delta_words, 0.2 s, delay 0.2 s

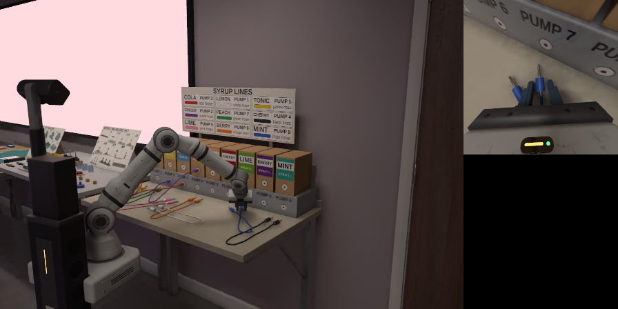R 45 624 1787, 5 80 60, 100 -1 -8, 27. Base. Camera 639, 0 20 98, 100 0 0

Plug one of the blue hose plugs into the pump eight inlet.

R down 1 tipaway 0 close 27 B500500500
